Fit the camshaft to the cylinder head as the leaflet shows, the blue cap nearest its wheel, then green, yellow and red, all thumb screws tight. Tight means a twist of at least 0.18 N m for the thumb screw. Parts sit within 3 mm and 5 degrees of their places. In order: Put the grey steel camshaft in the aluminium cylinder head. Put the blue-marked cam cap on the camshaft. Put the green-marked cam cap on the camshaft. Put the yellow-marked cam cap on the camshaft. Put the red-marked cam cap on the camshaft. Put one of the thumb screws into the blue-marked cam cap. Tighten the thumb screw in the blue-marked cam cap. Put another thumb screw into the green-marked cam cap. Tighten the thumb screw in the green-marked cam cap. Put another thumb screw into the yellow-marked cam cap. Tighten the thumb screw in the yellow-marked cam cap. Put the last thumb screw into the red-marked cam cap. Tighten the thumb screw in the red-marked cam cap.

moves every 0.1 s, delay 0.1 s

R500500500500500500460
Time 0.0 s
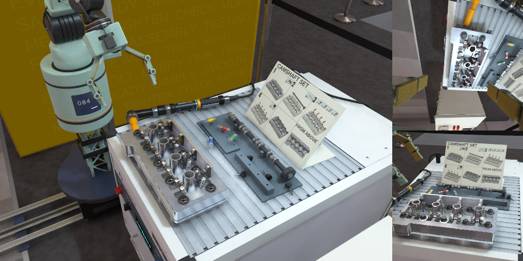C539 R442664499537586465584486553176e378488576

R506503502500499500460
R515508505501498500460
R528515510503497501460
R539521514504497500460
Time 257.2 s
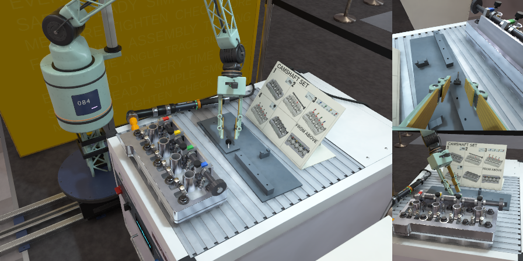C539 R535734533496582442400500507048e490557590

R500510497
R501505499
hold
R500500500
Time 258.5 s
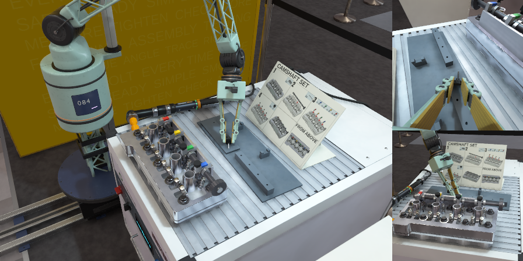C539 R534738531496582443400500507024e491560588

R499476500501498502500
R497467500504494506500
R496468499507490511500
R494472498508488513500
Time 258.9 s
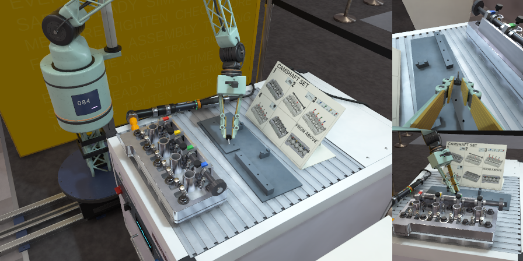C539 R534730532496583444400497502024e487553588

R493475499509487514500
R491478498509487514500
R490479498509487514500
R488480498508487514500
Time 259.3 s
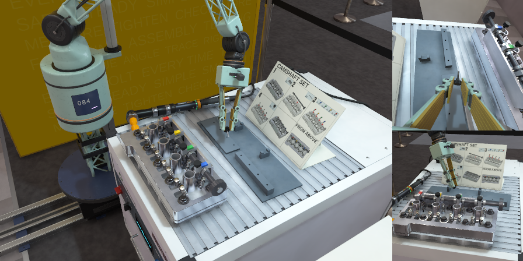C539 R531719531490587452404480483024e479544584

R486481498508487514500
R484482498508487514500
R483484498509487514500
R482487497509487514500
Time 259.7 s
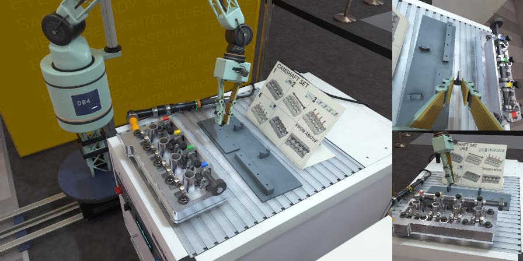C539 R526711530483590460414466462024e474539581

R481488497508488515500
R480489498508488515500
R479490498508487515500
R478492498508487514500
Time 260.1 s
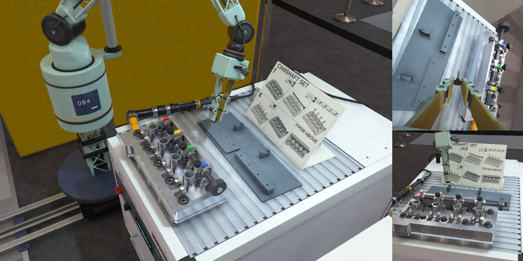C539 R518706530473590466431457442024e471537578

R478493498508487514500
R478493498508487514500
R478493498508487515500
R478494498508487515500
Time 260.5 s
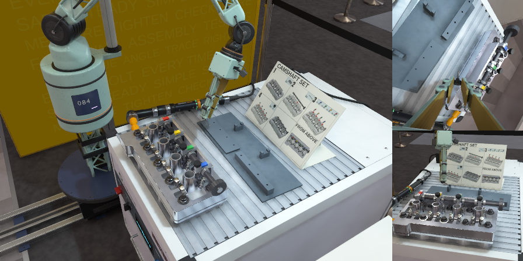C539 R511703529464588470449454427024e470536576

R479495498508487514500
R478494498507487514500
R478493498507487514500
R478493498507487514500
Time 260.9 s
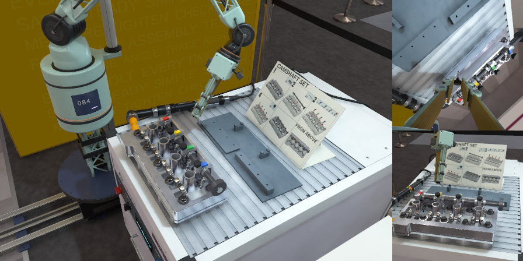C539 R500700528452583472476457413024e471537574

R478494499508487515500
R478494499508487515500
R478494499507487515500
R478494498507487514500
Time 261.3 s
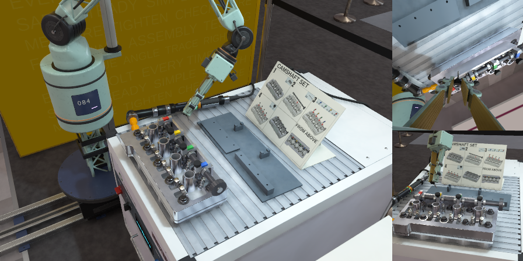C539 R491697528442576471501466406024e472538574

R478494499508486514500
R478494499508487514500
R478494499507487514500
R478495499507487514500
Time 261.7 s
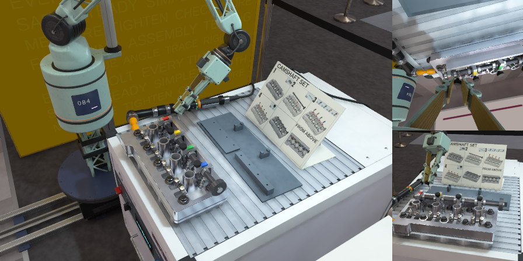C539 R483695527436570468523477405024e473539575

R477495499507487514500
R473494499507488513500
R472495498506490511500
R479501499503494506500
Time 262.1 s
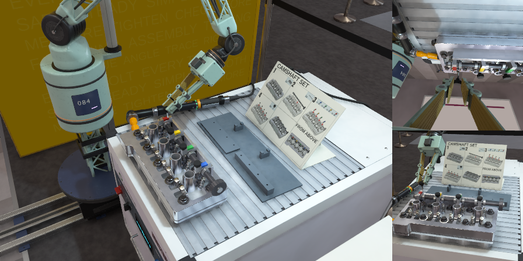C539 R472692527430560462545496411024e474540576

R489508500
R496508500
hold
hold
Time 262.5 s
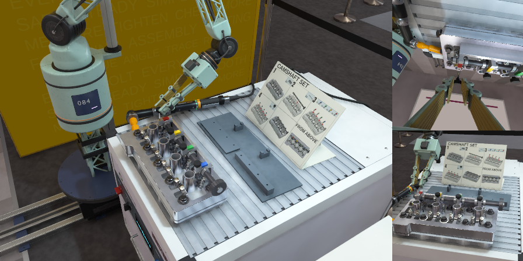C539 R466694526429557459550500413024e475541576

hold
R500502500
R500503500
R500504500
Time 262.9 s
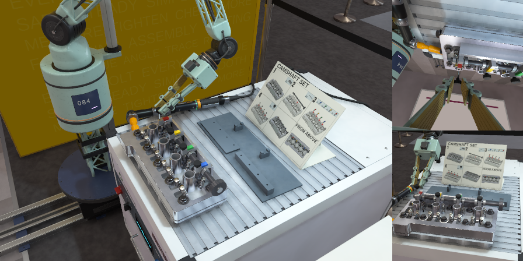C539 R466694526429557460550500413024e475541576

R501503500
R500503500501500500500
R500503500
hold
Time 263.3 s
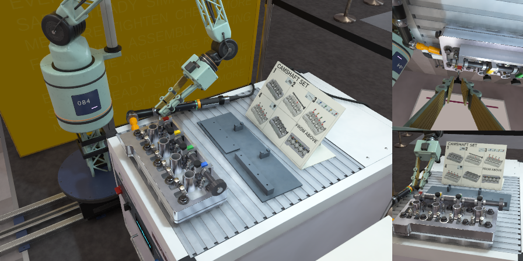C539 R466696526429557460550501413024e475542576

hold
hold
R500506500
R500511500
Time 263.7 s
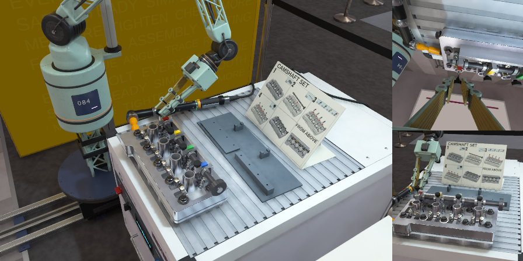C539 R466696526429557460550501413024e476542575

R500513500
R500510500
R500508500
R500506500
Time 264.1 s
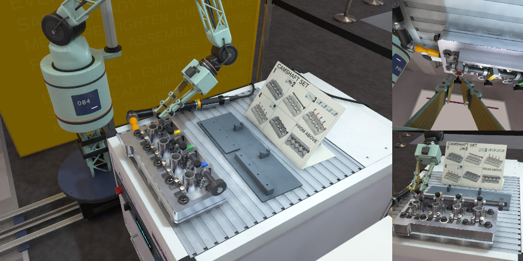C539 R466701526428557460549501413024e478546575

hold
hold
R500501500
R500499500
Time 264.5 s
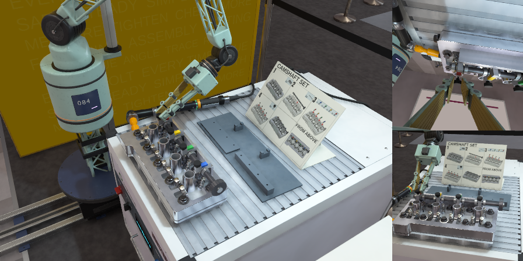C539 R466701526428556460550501413024e479547575

R501499500
hold
R501500501
R501501501
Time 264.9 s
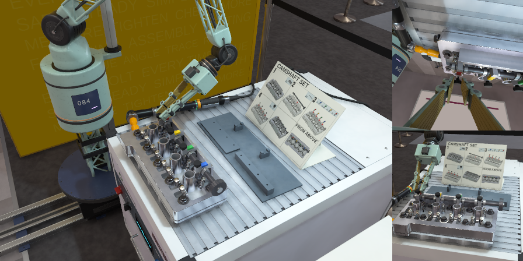C539 R466701526429557460550501413024e478546575

R501502501
R501502500500500500500
hold
hold
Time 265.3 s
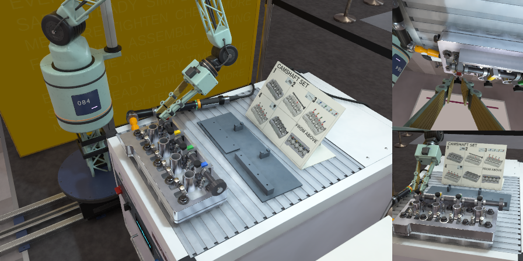C539 R467701527428557460549501413024e479546575

R501500500
R500499500
hold
R498499500
R498501500
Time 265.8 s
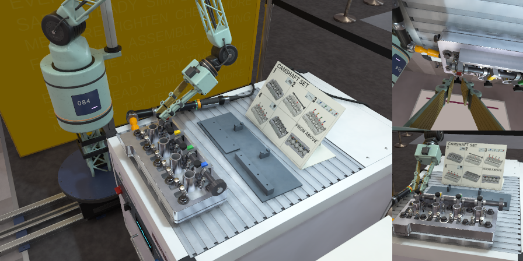C539 R466701526428557460550501413024e478546575

hold
R500502501
hold
R500502500
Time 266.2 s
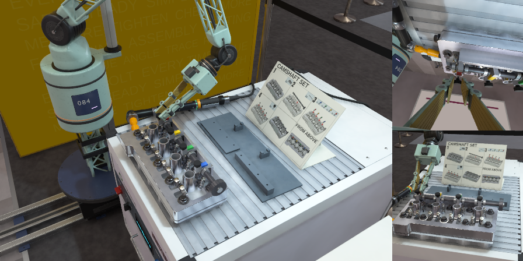C539 R466701526428557460550501413024e478546575

hold
hold
R500501500
R500499500
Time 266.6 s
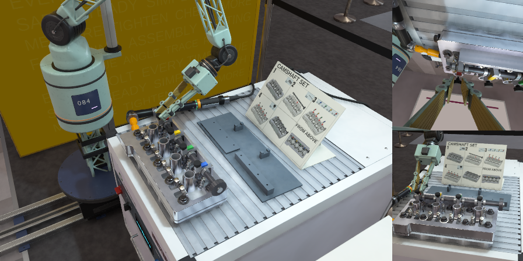C539 R466701526428557460550501413024e479546575

R501499499
R502500498
hold
hold
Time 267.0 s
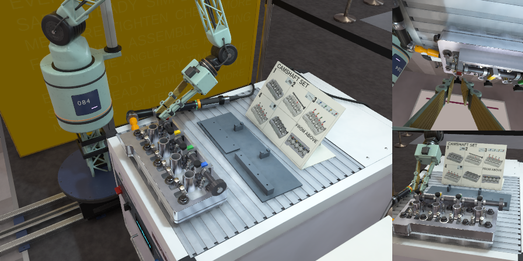C539 R466701526428557460549501413024e478546574

R500501500
R500502500
hold
hold
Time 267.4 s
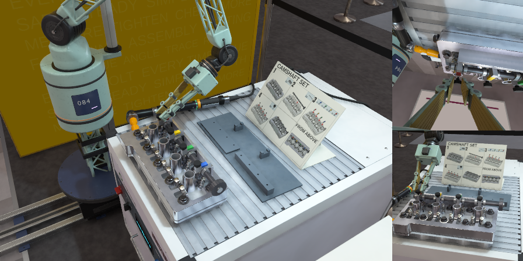C539 R467701526428557460549501413024e479546574

hold
R501500499500499500511
hold
hold
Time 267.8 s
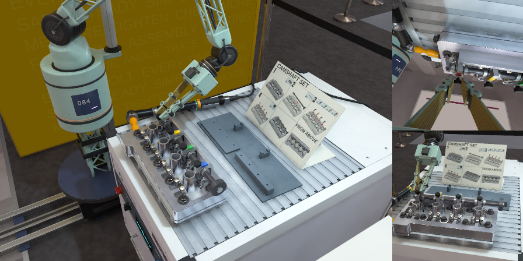C539 R466702526428557460549501413024e479546575

R500500499
R500500499502500499500
R500499499506501498500
R499498499510501495500
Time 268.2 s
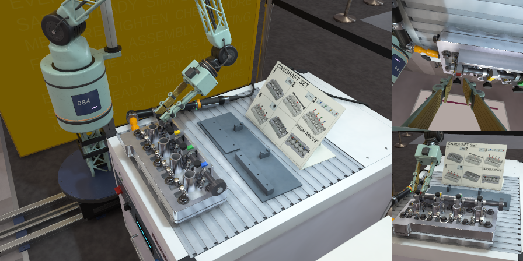C539 R467702526429558460550501413036e478546574

R499498498514500492500
R497498498517499490500
R497498498518498489500
R498498498518497488500
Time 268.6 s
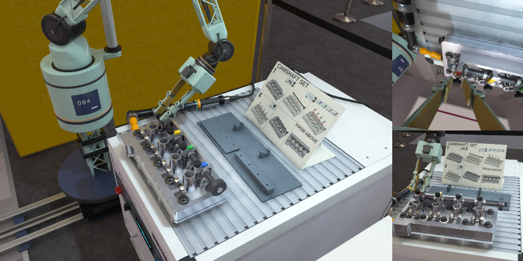C539 R466701525434570471551512415036e470538569

R498498498517496487500
R497498498516496487500
R497498499516495486500
R497499499515494485500
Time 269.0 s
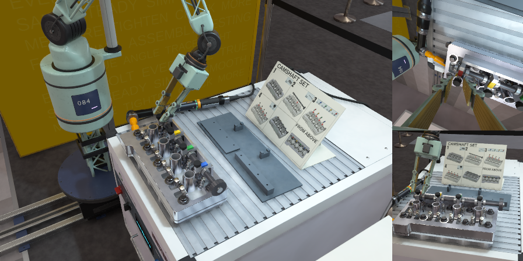C539 R465701525448584485559522422036e456527563

R497499498513493485500
R497499499511491484500
R497499499510490484500
R497499499508490483500
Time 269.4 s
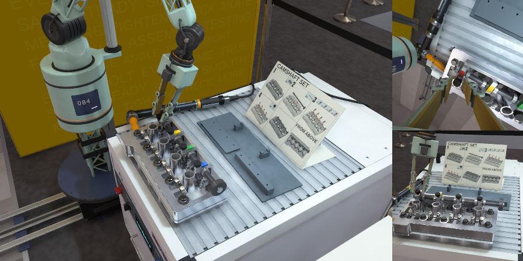C539 R464700524467594497571522434036e441518558

R497500499506489483500
R496500500504488485500
R497500501502488487500
R498500500500490489500
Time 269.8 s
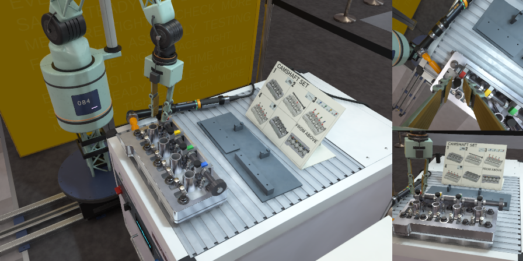C539 R463700524489599501585510448036e429511556

R498500500499493492500
R499500500499496496500
hold
hold
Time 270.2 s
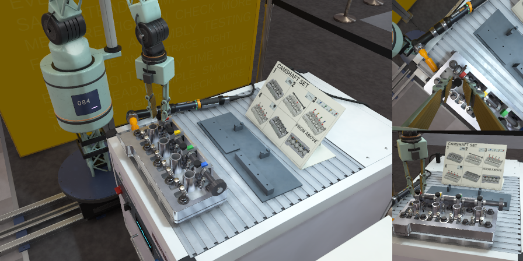C539 R462700524500600500590500457036e424509555

hold
R500500500
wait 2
R500500500501500500464
hold
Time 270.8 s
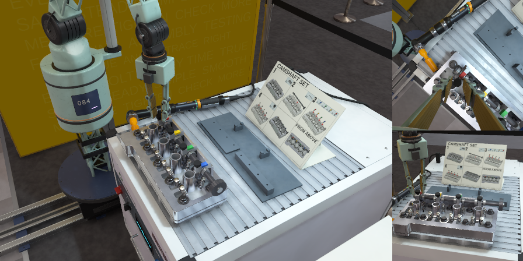C539 R462700524500600500591500458036e424509555

hold
hold
hold
R500500500
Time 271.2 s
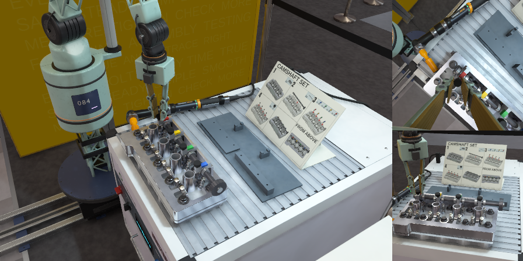C539 R462700524500600501591500458024e424509555

R500500500500509500500
R500500500500526500500
R500500500500538500500
R500500500500543500500
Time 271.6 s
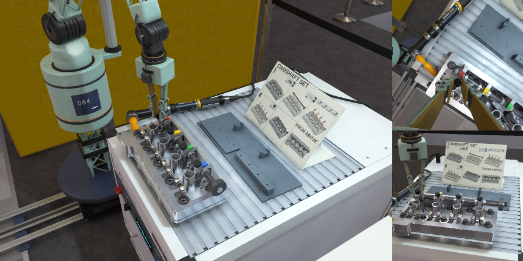C539 R462700524500600500578500438024e424509555

R500500500500543500500
R500501500500543500500
R500501500500543500500
R500501500500543500500
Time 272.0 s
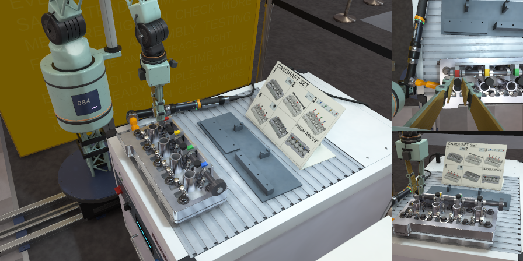C539 R462700524500600500528500404024e423509555

R500501500500543500500
R500501500500543500500
R500501500500543500500
R500501500500543500500
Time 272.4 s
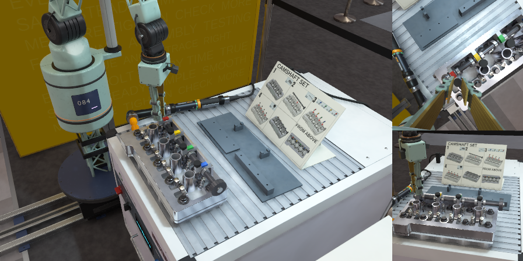C539 R462700524500600500474500403024e423509555

R500501500500543500500
R500501500500543500500
R500501500501543500500
R500501500500543500500
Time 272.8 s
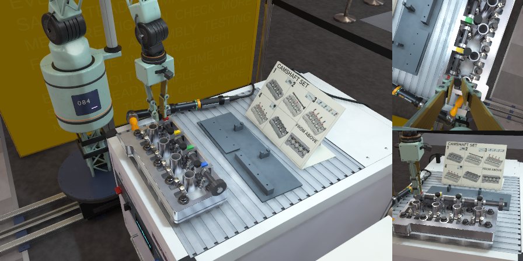C539 R462700524500600500423500436024e423508555

R500501500500543500500
R500501500500542500500
R500501500501543500500
R500502500501543500500
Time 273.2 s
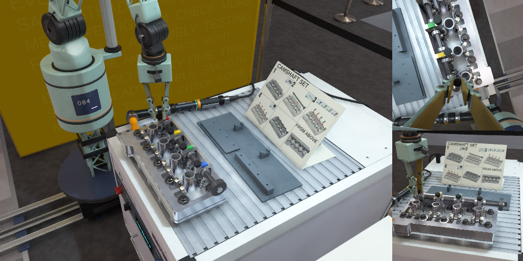C539 R462700524500600500400500500024e424509555

R500502500500543500500
R500502500500543500500
R500502500500543500500
R500502500501543500500
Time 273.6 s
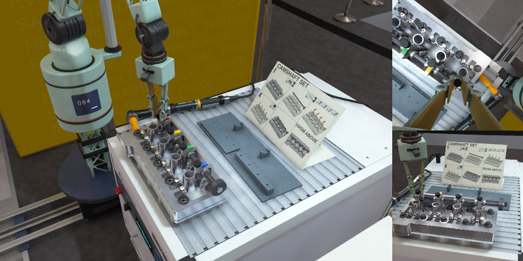C539 R462700524500600500419500559024e424509555

R500502500500543500500
R500502500500543500500
R500502500500543500500
R500502500500543500500
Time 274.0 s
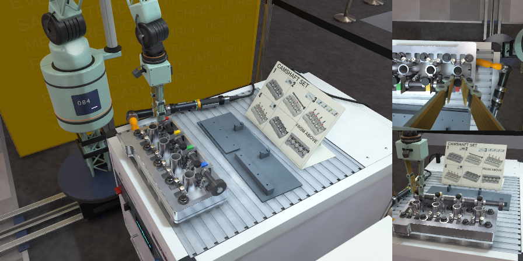C539 R462701524500600500461500592024e424509555

R500502500500543500500
R500502500501543500500
R500502500500542500500
R500502500500530500500
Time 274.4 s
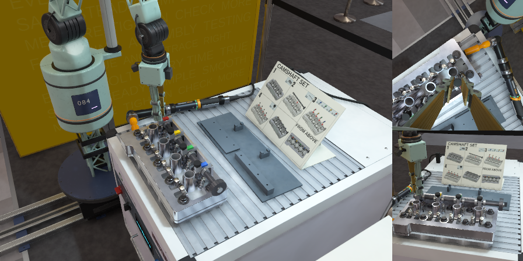C539 R462701524500600500529500596024e424509555

R500502500500514500500
hold
R500502500500500500500
hold
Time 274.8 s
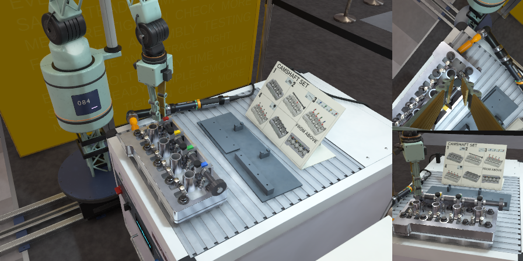C539 R462701524500600500547500588024e424509555

R500502500500500500510
R500502500500500500507
hold
hold
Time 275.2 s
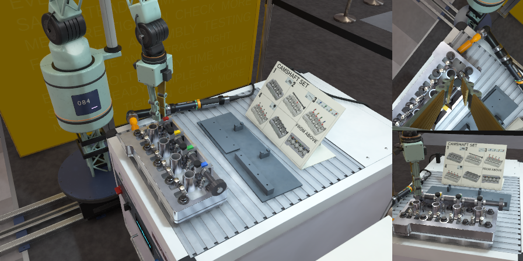C539 R462701524500600500548500588029e424509555

R500501500500499500500
R500500500500487500500
R500500500500471500500
R500500500500460500500
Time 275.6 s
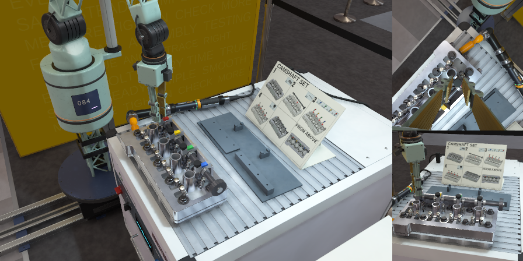C539 R462701524500600500537500593032e424509555

R500500500500457500500
R500500500500457500500
R500500500500458500500
R500499500500458500500
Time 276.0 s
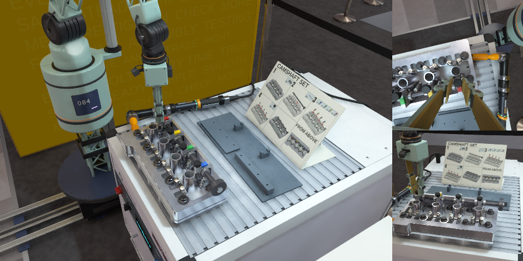C539 R462701524500600500477500597032e424509555

R500500500500457500500
R500500500500457500500
R500500500500458500500
R500500500500458500500
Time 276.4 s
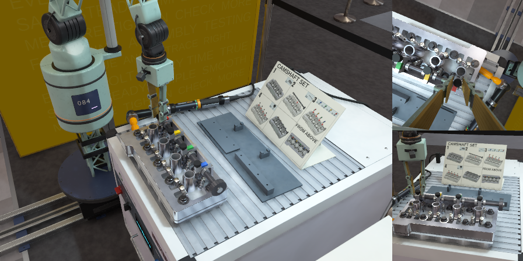C539 R462701524500600500425500566032e424509555

R500500500500458500500
R500500500500457500500
R500500500500457500500
R500500500500458500500
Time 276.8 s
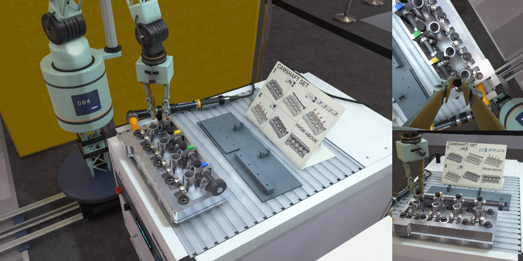C539 R462701524500600500401500511032e424509555

R500500500500458500500
R500500500500458500500
R500499500500457500500
R500500500500457500500
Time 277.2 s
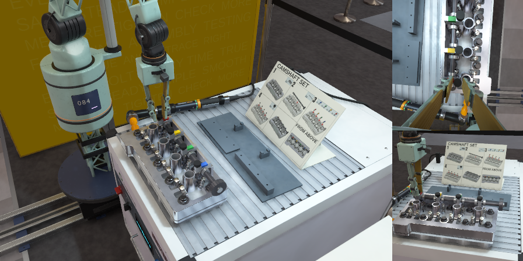C539 R462701524500600500409500459032e424509555

R499500500500458500500
R500500500500458500500
R500500500500458500500
R500500500500457500500
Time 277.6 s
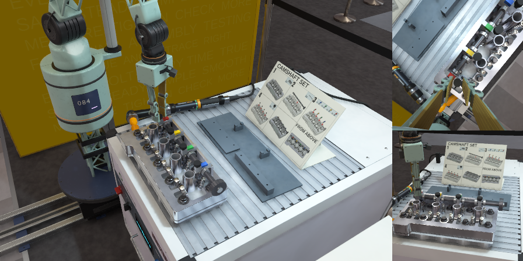C539 R462701524500600501449501414032e424509555

R500500500500458500500
R500500500500458500500
R500500500499458500500
R500500500499457500500
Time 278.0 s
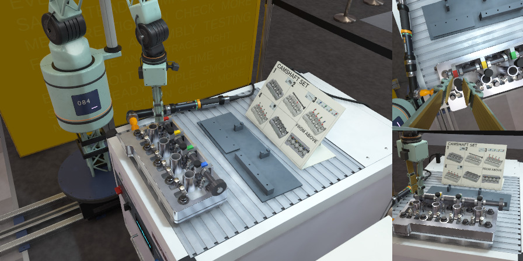C539 R462701524500600501515501401032e424509555

R500499500500457500500
R500499500500458500500
R500500500500458500500
R500500500500458500500
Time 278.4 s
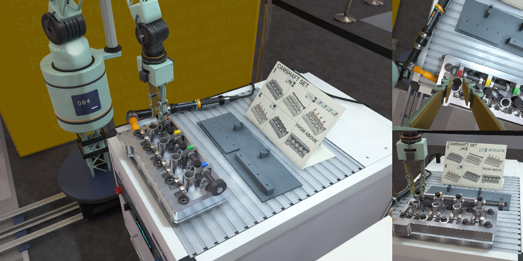C539 R462701524500600500569500428032e424509555

R500500500500458500500
R500500500500457500500
R500500500500457500500
R500500500500458500500
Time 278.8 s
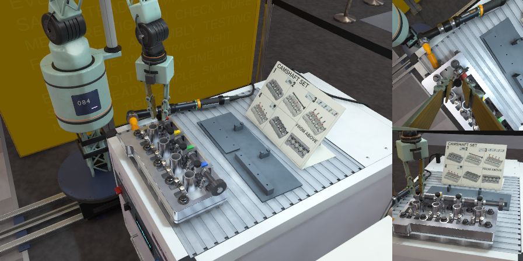C539 R462701524500600500598500481032e424509555

R500500500500458500500
R500500500500458500500
R500500500500464500500
R500500500500479500500
